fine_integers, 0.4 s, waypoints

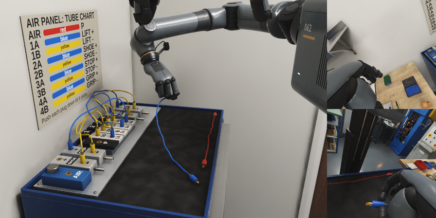R 454 -321 123, -14 -10 -98, -47 88 -2, 0, tips 16 35 108, 25 57 109, 6 45 64, -14 43 57. L 423 331 441, 0 0 -100, -100 0 0, 96, tips 17 13 122, 29 -106 123, 6 -107 125, -18 -107 121. Base. Camera 460 652 453, 1 -94 -35, -100 -1 0
45390,-32105,12346,7197,-28871,929,0,1646,3466,10777,2482,5683,10916,560,4480,6385,-1356,4295,5667,42254,33095,44105,-22210,22205,-39,9600,1685,1263,12196,2906,-10598,12349,560,-10690,12459,-1799,-10703,12099,0,0,0

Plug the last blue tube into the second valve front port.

51766,-28742,13505,1560,-31827,-219,0,1812,4167,10452,2385,4908,10492,560,4481,6375,-1346,4228,5660,42120,33154,44123,-22219,22215,16,9600,1684,1263,12196,2906,-10597,12349,560,-10689,12459,-1799,-10703,12099,0,-1,-7
